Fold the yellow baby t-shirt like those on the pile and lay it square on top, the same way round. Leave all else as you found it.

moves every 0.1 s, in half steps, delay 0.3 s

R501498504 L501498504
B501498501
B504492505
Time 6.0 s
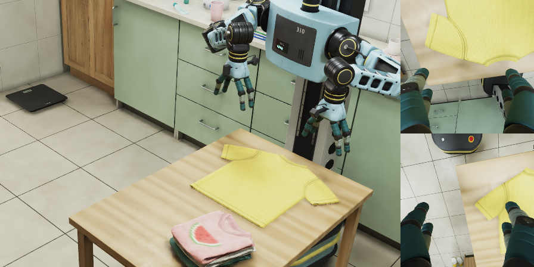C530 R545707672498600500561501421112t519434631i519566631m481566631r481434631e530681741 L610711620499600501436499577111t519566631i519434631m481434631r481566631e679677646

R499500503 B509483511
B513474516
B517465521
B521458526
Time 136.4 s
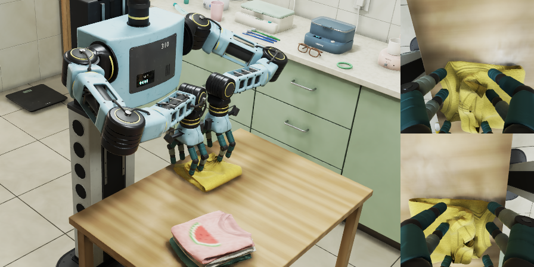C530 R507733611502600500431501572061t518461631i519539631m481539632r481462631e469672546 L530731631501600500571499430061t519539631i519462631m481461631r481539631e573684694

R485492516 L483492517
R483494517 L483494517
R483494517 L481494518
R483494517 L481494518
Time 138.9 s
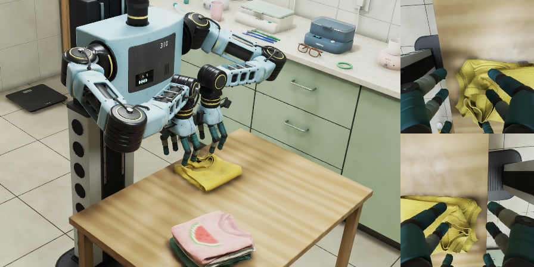C530 R502731616501600500431501572061t518461631i519539631m481539632r481462631e469672549 L524729637501600500571499430061t519539631i519462631m481461631r481539631e571684696

R515500482 L515500482 B490502499
R517500481 L517500481 B488502499
R518498480 L518498480 B488502500
R520498478 L518500479 B487502499
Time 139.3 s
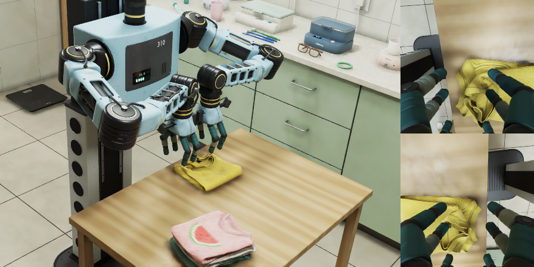C530 R502731616502600500431501572061t518461631i519539631m481539632r481462631e465671551 L524729637501600500571500430061t519539631i519462631m481461631r481539631e569684697

R521498477 L521500477498498501500 B486502499
R523500475 L523500475 B485503499
R520500473 L523498475 B485503499
R522500473 L523498475 B485503499
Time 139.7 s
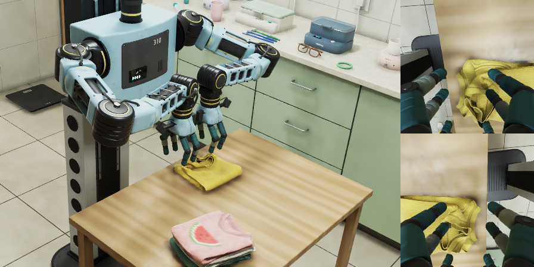C530 R502731617502600500431501573061t518461631i519539631m481539632r481462631e460671554 L524729637501600500571500430061t519539631i519462631m481461631r481539631e566683700

R524500472500498500500 L524498472 B484503499
R526498471 L526498471 B483503499
R528498471e499490498 L526498471 B482503499
R528498471 L526500471 B482503499
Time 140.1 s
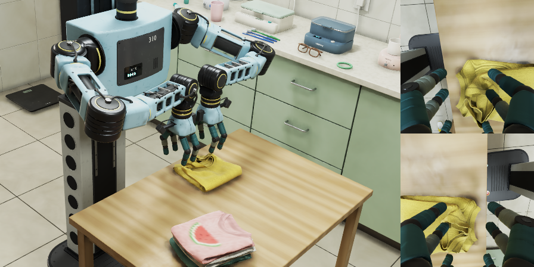C530 R502731617502600500431501573061t518461631i519539631m481539632r481462631e454670558 L524729637500600500571500430061t519539631i519462631m481461631r481539631e562683703

R527500469 L528500471499498498500 B483503499
R527500469 L528500471 B483503499
R529500468 L529498468 B482503499
R529498468 L527498469 B482503499
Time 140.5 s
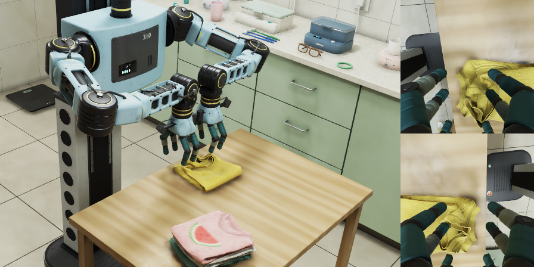C530 R502731617502600500431501572061t518461631i519539631m481539632r481462631e449669563 L524729637500600500571500430061t519539631i519462631m481461631r481539631e557682706

R528498471499498498500 L526498471 B482503499
R528498471 L528498471 B482503499
R528500471 L528500471 B482503499
R528498471 L526498471500498500500 B483503499
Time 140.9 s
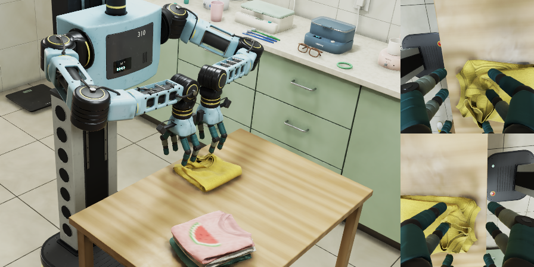C530 R502731617501600500431501572061t518461631i519539631m481539632r481462631e444669569 L524729637500600500571500430061t519539631i519462631m481461631r481539631e552681708

R528498471 L526500471 B483503499
R526498471 L526498471 B484503499
R524500472 L524498472 B484503499
R522500473 L523498475 B485502499
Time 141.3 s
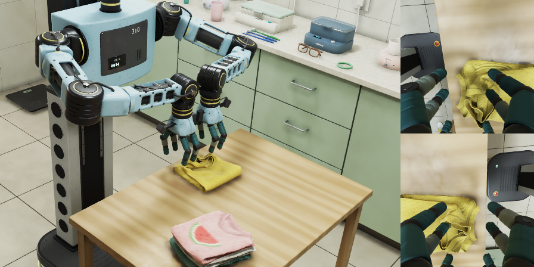C530 R502731617502600500431501572061t518461631i519539631m481539632r481462631e440669575 L524729638500600500572500430061t519539631i519462631m481461631r481539631e547681710

R523500475 L523500475 B485502499
R521498475 L521500477 B486502499
R521498477498498501500 L520500478 B487503499
R520498480 L518498480 B488502499
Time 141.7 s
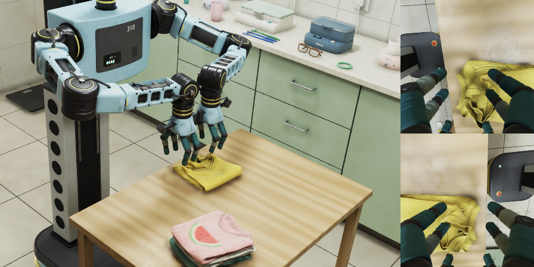C530 R502731617502600500431501572061t518461631i519539631m481539632r481462631e436669580 L524729637500600500572500430061t519539631i519462631m481461631r481539631e542680712

R518500480 L518498480 B488502499
R517500481499500498500 L517498483 B489502499
R513498483 L513498484 B490502499
R512498487 L512498487499498498500 B492501500
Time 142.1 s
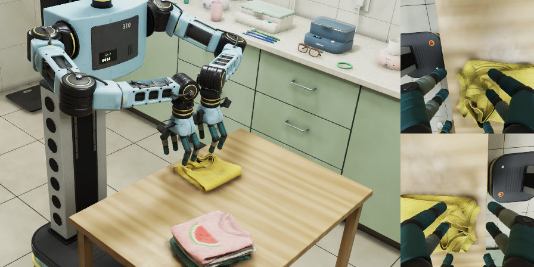C530 R503731617501600500431501572061t518461631i519539631m481539632r481462631e434669585 L524729637500600500572500430061t519539631i519462631m481461631r481539631e538680713

R512500487 L512500487 B493501500
R511500490 L510500488 B494501500
R507500491 L507500491 B494501499
R504498494e505492502 L504498494 B495501500
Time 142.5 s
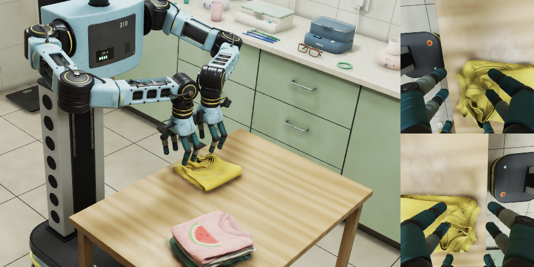C530 R502731617502600500431501572061t518461631i519539631m481539632r481462631e432669589 L524729637501600500572500430061t519539631i519462631m481461631r481539631e535679713

R502498495 L503498497
B498500500
hold
hold
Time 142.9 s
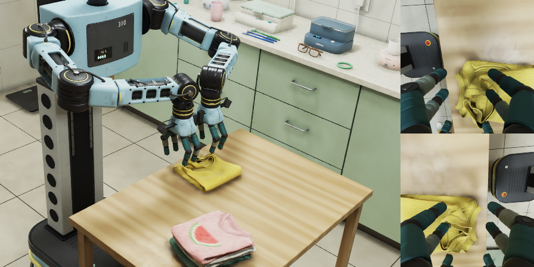C530 R503731617502600500431501572061t518461631i519539631m481539632r481462631e432668591 L524729637501600500572500431061t519539631i519462631m481461631r481539631e534679713

R498498501
hold
hold
hold
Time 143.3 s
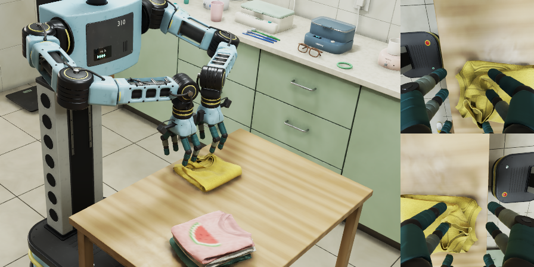C530 R503731617502600500431501572061t518461631i519539631m481539632r481462631e432668591 L524729637501600500572499431061t519539631i519462631m481461631r481539631e533679713

R498492501 L499494498
R498486501 L501490496
R500480500 L504488492500502500500
R499482498 L504490492
R499484498 L505490490498502501500
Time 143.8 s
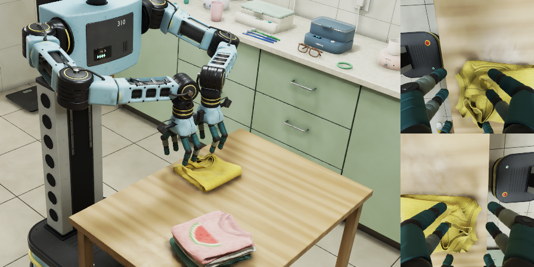C530 R503729616502600500431502572061t518461631i519539631m481539632r481462631e432667591 L525728637501600500572499431061t519539631i519462631m481461631r481539631e533678713

R499488496 L505492490
R502494495500502500500 L509494488
R503498490 L512498487
R506500487 L515502484
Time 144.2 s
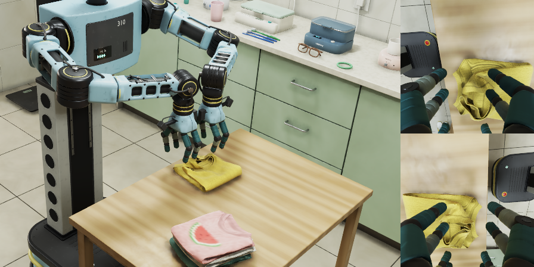C530 R503727616502600500431501572061t518461631i519539631m481539632r481462631e432666590 L526727635500600500571499430061t519539631i519462631m481461631r481539631e533678712

R509500484 L517504481
R512502481 L515506477
R514504480 L515506477499500498500
R514504480 L514506480
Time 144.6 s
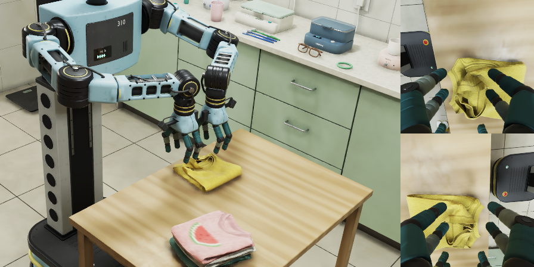C530 R504727614502600500431501573061t518461631i519539631m481539632r481462631e432666591 L528727632500600500571500430061t519539631i519462631m481461631r481539631e532677709

R513504483 L512506485
R508504486 L507506491
R505504490 L504506494
R501506496 L501506497
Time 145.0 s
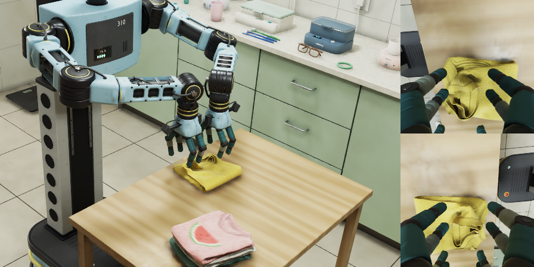C530 R507728610502600500431501573061t518461631i519539631m481539632r481462631e433667592 L531729629501600500571499430061t519539631i519462631m481461631r481539631e531677706

R499508498 L500508500
R498512501 L499510503
R498514501 L499512503
R496518501 L499512503
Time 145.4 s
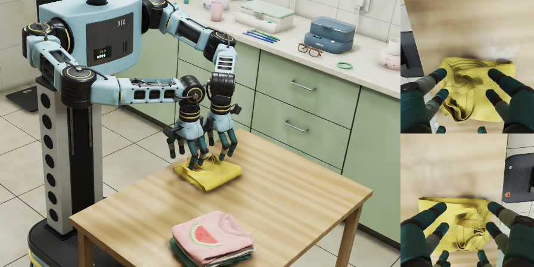C530 R507729609502600500431501573061t518461631i519539631m481539632r481462631e434667592 L532730628501600499571499430061t519539631i519462631m481461631r481539631e530677705

R497520503 L499512503
R496524501 L497514503
R498524501 L498514505
R498518501 L499512503
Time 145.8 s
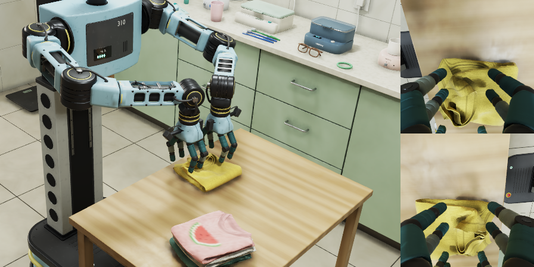C530 R507732609502600500431501573061t518461631i519539631m481539632r481462631e433669592 L532732628501600499571499430061t519539631i519462631m481461631r481539631e530678705

L499506503
hold
hold
hold
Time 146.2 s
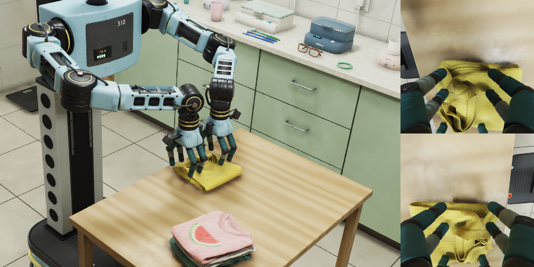C530 R507736609502600500431501573061t518461631i519539631m481539632r481462631e434670592 L532734628501600499571499430061t519539631i519462631m481461631r481539631e530679705

R499500503502500499500 L495498504
R498502505503500497500 L491498505
R496502508507500495500 L489500506
R497502510507500495500 L489500506
R495500508507500495500 L489500506
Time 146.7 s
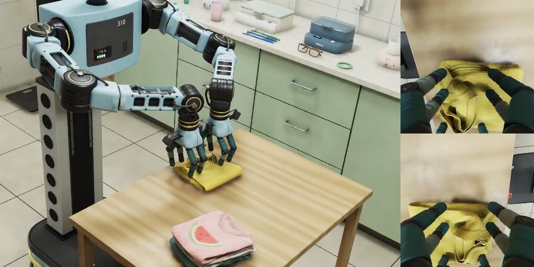C530 R507736609502600501431501573061t518461631i519539631m481539632r481462631e433671592 L531734628501600499571499430061t519539631i519462631m481461631r481539631e530679706

R496500508507500495500 L489500506
R496500508506500493500 L491498505
R498500505506500493500i500499500m500500499r500501500 L491498505t500499500i500501500m500501500r500499500
R497500503t500504499i500493499m500494499r500507499 Lt500496500i500507500m500507500r500493500
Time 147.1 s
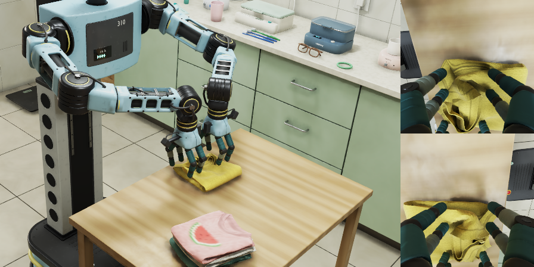C530 R507736610505600505431500573061t518461631i519539631m481539632r481462631e431672591 L530735629501600499571499430061t519539631i519462631m481461631r481539631e530679707

R499500503503500497500t501500500i500499500m500500499r500501500 Lt500499500i500501500m500501500r500499500
Rt500506499i500492499m500492499r500508499 Lt500495499i500508499m500507499r500492499
R499498503t500499500i500502500m500501500r500498500 Lt500501500i500498500m500498500r500502500
Rt500499500 Lt500501500m500498500
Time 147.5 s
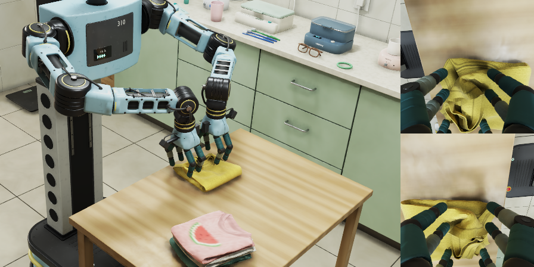C530 R507736611508599508431500573056t519463631i519535631m481536631r481465631e430672590 L529734630501600499571499430055t519536631i519465631m481465631r481535631e530679707

Rt500500501i500499500m500500501r500500501 Lt500499500i500500501m500501500r500500501
Rt500507499i500491499m500491499r500509499 Lt500494499i500509499m500509499r500491499
R498498501t500504500i500497500m500496500r500503500 Lt500496500i500504500m500503500r500496500
Rt500509499i500488498m500487498r500513498 L499498503t500492499i500512498m500512498r500488498
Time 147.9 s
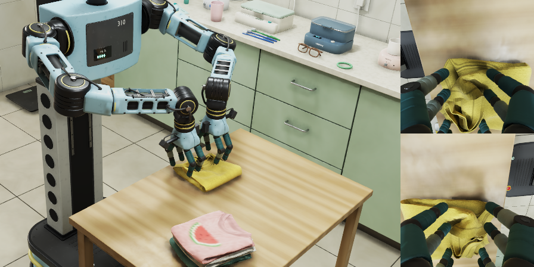C530 R507736611508599508431500573054t518464631i519534631m481535631r481465631e430672590 L529734630501600499571499430054t519535631i519465631m481465631r481535631e530679707

Rt500504500i500497500m500497500r500503500 Lt500495500i500503500m500503500r500497500
R498496501t500506499i500491499m500491499r500509499 Lt500494500i500509499m500509499r500491499
Rt500503501i500497501m500497501r500503501 Lt500497501i500503501m500503501r500497501
Rt500504501 L498496501t500496501m500503501r500497501
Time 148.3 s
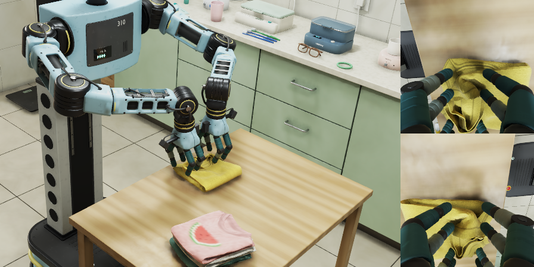C530 R507736611508599508431500573038t519472630i519526630m481526630r481474630e430672590 L529734630501600499571499430037t519528630i519474630m481474630r481526630e530679707

R499498503t500504501i500497501m500497501r500503501 L498494501t500496499i500506499m500506499r500495499
R499496503t500505500i500496500m500496500r500504500 Lt500485495i500521492m500521492r500479492
Rt500507500i500491500m500495500r500505500 L499494503t500490500i500505500m500504500r500491500
R498494501i500496500m500495500r500505500 L499494503t500498502i500501502m500501502r500500502
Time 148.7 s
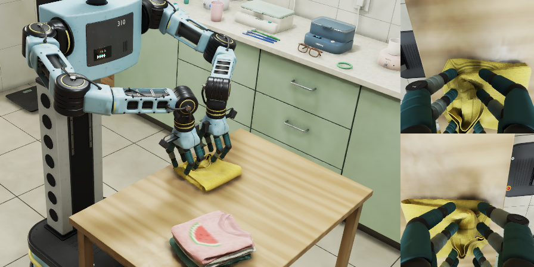C530 R507736611508599508431500573030t518477631i519523631m481522631r481478631e429672590 L529734630501600499571499430029t519523631i519478631m481478631r481522631e530679707

Rt500505500i500496500m500495500r500505500 Lt500501503i500497504m500497504r500503504
Rt500505500i500496500m500495500r500505500 Lt500500501i500499501m500500501r500502501
Rt500505498i500493498m500493498r500507498 Lt500492497i500509497m500509497r500490497
Rt500512495i500481492m500482492r500518492 Lt500495499i500504500m500504500r500496500
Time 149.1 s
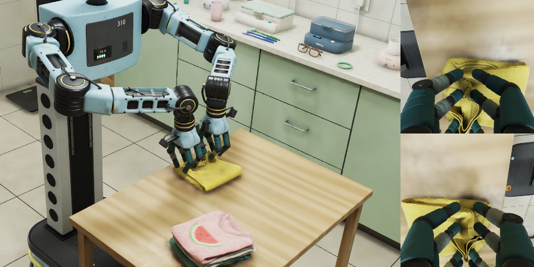C530 R507735611508599508431500573017t518484631i519516631m481517631r481483631e429672590 L529733630501600499571499430014t519516631i519485630m481485631r481514630e530679707

Rt500504500i500496500m500496500r500504500 L501498502t500496500m500503501
Ri500500502m500500502r500500502 Li500501502m500501502r500499502
Rt500500502i500502503m500505502r500495502 Lt500497501i500503501m500503501r500497501
Rt500503501i500499502m500504501r500496501 L498498501t500496500i500504500m500505500r500496500
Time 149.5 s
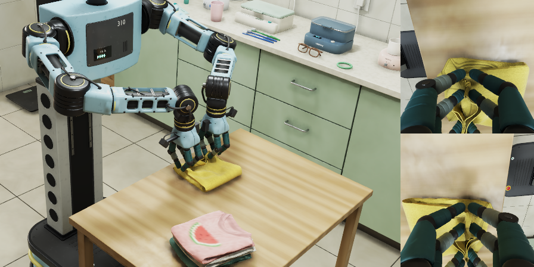C530 R507735611508599508431500573000t519492629i519505628m481509629r481491629e429672590 L529733630501600499571499430004t519510630i519490630m481489630r481510630e530679707

Rt500504500i500497501 Lt500496500i500505500m500506500r500494500
Rt500505500i500496500 Lt500495500i500505500m500507499r500494499
Rt500505500i500494500 Lt500495500i500505500m500508499r500493499
Rt500506500 L499498503t500494499i500506499m500504498r500496498
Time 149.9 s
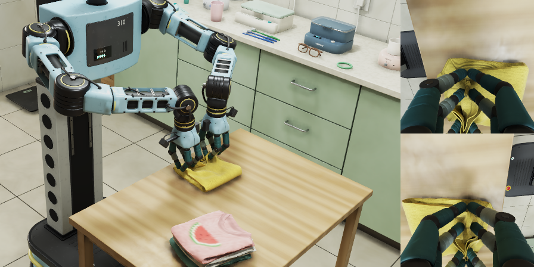C530 R507735611508599508431500573000t518493631i519507632m481513631r481487631e429672590 L529733630501600499571499430000t519507631i519493631m481491632r481509632e530679707

Rt500504499i500494498m500496499r500504499 Lt500492496i500513494m500514493r500486493
Rt500516491i500476486m500478490r500522490 Lt500481489i500529482m500530482r500469482
Rt500526482i500462471m500464477r500536477 Lt500473481i500541467m500542467r500458467
Rt500531477i500456461m500461470r500538470 Lt500471478i500543462m500545461r500455462
